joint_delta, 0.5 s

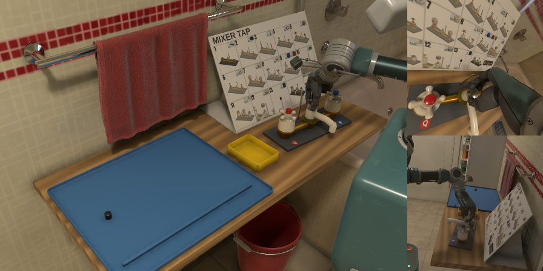R joints 120 107 -122 114 -133 76 -111, 387 -548 95, 0 0 -100, 56 -83 0, 19, tips 15 29 124, 24 63 126, 6 64 125, -10 42 56, -22 41 51. Torso joints 628. Base. Camera 49 486 698, 48 -67 -57, -81 -58 1

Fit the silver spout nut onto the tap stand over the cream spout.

R497498497501495502515485t500511497i499493498m500494498r499501500l500500500 B500500500
